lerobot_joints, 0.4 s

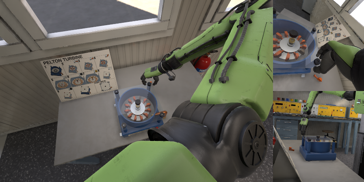R joints -53 109 106 7 74, 400 -370 178, 1 -4 -100, 74 67 -2, 38, tips 14 21 124, 23 74 125, 6 74 125, -10 40 66. Torso joints 764. Base. Head -37 57. Camera 105 -43 765, 43 -33 -84, -61 -80 0
{"j1.pos": -52.9, "j2.pos": 108.8, "j3.pos": 106.0, "j4.pos": 7.2, "j5.pos": 73.7, "grip.pos": 40, "thumb_x.pos": 14.5, "thumb_y.pos": 20.6, "thumb_z.pos": 124.1, "index_x.pos": 23.5, "index_y.pos": 73.6, "index_z.pos": 125.0, "middle_x.pos": 5.9, "middle_y.pos": 73.8, "middle_z.pos": 125.3, "ring_x.pos": -9.8, "ring_y.pos": 40.3, "ring_z.pos": 65.8, "t1.pos": 763.6, "forward.pos": 0.0, "left.pos": 0.0, "turn_left.pos": 0.0, "pan.pos": -37.3, "tilt.pos": 57.3}

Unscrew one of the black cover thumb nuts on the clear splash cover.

{"j1.pos": -51.6, "j2.pos": 104.9, "j3.pos": 110.4, "j4.pos": -4.6, "j5.pos": 83.9, "grip.pos": 40, "thumb_x.pos": 14.6, "thumb_y.pos": 20.2, "thumb_z.pos": 124.1, "index_x.pos": 23.4, "index_y.pos": 73.8, "index_z.pos": 124.9, "middle_x.pos": 5.9, "middle_y.pos": 74.1, "middle_z.pos": 125.4, "ring_x.pos": -9.8, "ring_y.pos": 40.0, "ring_z.pos": 65.3, "t1.pos": 763.6, "forward.pos": 0.0, "left.pos": 0.0, "turn_left.pos": 0.0, "pan.pos": -37.3, "tilt.pos": 57.3}
